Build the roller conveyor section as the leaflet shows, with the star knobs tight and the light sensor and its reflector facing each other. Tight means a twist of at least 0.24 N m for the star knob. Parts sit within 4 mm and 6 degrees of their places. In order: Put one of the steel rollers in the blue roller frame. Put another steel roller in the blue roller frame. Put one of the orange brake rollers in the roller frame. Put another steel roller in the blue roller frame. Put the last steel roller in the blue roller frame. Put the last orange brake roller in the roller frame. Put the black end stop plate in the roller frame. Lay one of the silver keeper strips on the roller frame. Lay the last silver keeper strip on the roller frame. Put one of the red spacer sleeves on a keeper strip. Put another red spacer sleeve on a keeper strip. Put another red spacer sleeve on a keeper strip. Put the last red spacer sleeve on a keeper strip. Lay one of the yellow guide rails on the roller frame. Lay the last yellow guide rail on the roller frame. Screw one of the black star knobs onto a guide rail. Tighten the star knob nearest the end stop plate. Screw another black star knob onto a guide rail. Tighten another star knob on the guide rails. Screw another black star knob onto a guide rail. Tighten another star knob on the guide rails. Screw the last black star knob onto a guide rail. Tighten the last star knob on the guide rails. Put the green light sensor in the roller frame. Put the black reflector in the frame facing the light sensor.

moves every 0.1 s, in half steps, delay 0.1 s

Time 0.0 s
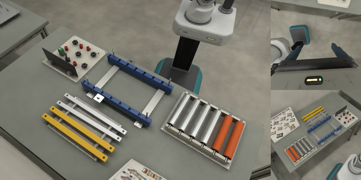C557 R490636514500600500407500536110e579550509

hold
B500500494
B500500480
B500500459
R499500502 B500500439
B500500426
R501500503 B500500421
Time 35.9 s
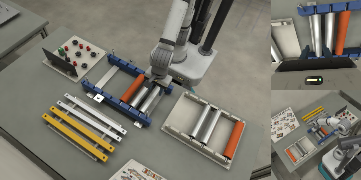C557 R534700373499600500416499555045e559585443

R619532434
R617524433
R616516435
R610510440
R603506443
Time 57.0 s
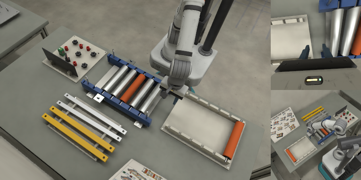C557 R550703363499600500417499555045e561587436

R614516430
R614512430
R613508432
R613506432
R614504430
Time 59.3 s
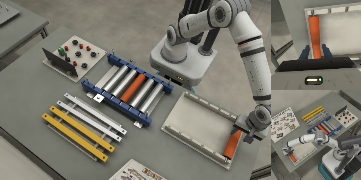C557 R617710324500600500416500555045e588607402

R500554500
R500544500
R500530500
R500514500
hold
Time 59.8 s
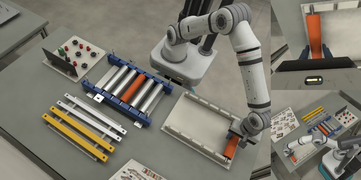C557 R616720324500600500416500555045e589611398

hold
hold
R500498500502500501482
hold
hold
hold
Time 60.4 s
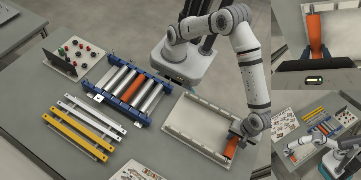C557 R616719324499600501416499555037e589611398

hold
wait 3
R500476500
R497452501
R489426507
R475420517
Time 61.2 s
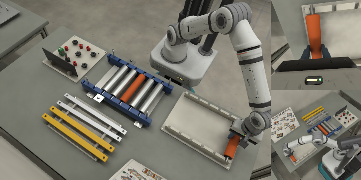C557 R616715324499600501416499555037e588609399

R444432534
R415454552
R397464563
R391468567500500500500
R389468569
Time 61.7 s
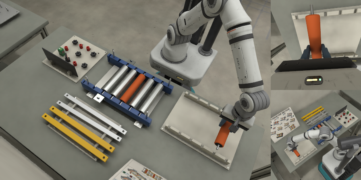C557 R597699336500600500416500555037e575595417

R389468569
R389466569
R389466569
R388468571
R388468571
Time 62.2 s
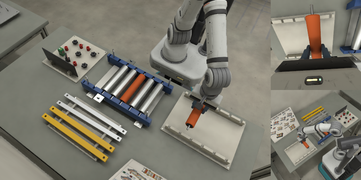C557 R567691353500600500416500555037e564586437

R387468568
R387468568
R387476568
R388486571
R387504568
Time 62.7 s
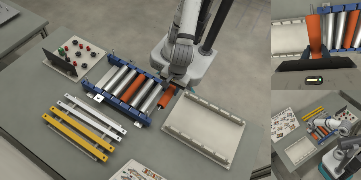C557 R540685369500600500416500555037e561584450

R387520568
R387528568
R387530568
R387528568
R387528568
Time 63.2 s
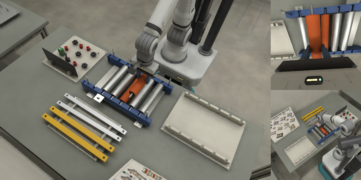C557 R507690389501600500416501555037e556584452

R387528568
R387530568
R390530565
R400528560
R419528547
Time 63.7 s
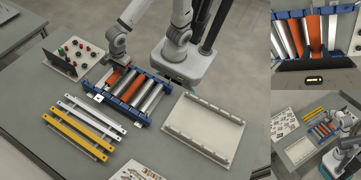C557 R481698405501600500416501555037e544586449

R440528535
R463528522
R482528511
R493528502
R498526499
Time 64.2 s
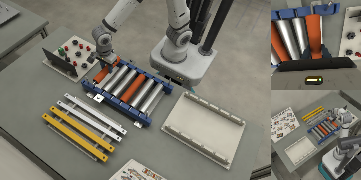C557 R467706413500600500416500555037e532590446

R500514500
hold
hold
R500498500
hold
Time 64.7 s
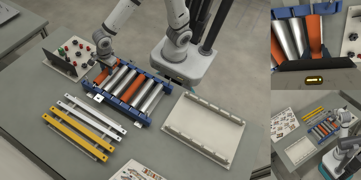C557 R467709413500600500416500555037e531590446

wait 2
R500500500
R500506500
R500508500
R500510500499500497500
R500508500
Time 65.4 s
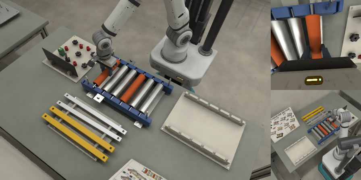C557 R467711413501600500416500555037e529591445

R500508500
R500508500
R500510500
R500510500
R502508501
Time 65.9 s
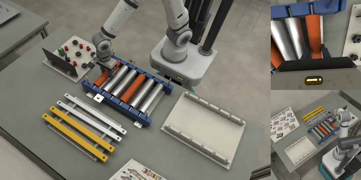C557 R467714413501600500417501555037e528592444

R502506501
R500504500
hold
R500498500
hold
hold
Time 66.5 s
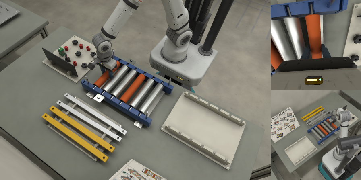C557 R467715413501600500416501555037e527592444

hold
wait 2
R500500500500500500510
R499500502500500500508
hold
hold
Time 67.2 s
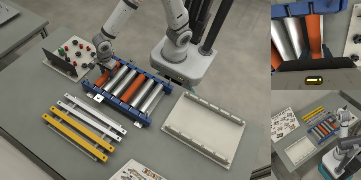C557 R467715413501600500416501555045e527592444

hold
R500484500
R500460500
R495438503499504502500
R484430505500512500500
R454440512500530500500
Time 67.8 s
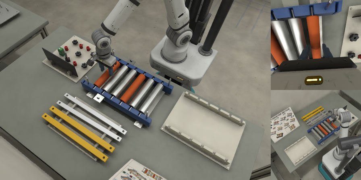C557 R466706413500600500418500557045e532590447

R423460523500552500500
R400472530503568499500
R391474531503574499500
R388474533500576500500
R388476535499576502500
